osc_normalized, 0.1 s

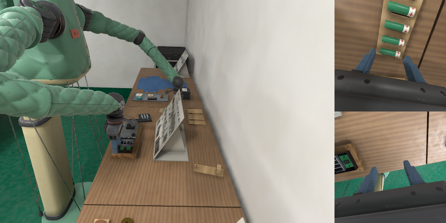R 398 -361 183, 0 0 -100, 0 -100 0, 60. L 702 395 42, 0 0 -100, 13 99 0, 64. Base. Camera 603 -1183 745, 1 91 -42, 100 0 3

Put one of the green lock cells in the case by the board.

[0.000, 0.000, 0.000, 0.000, 0.000, 0.000, -0.09, -0.003, -0.005, -0.015, 0.000, 0.000, 0.000, -0.16, 0.000, 0.000, 0.000]
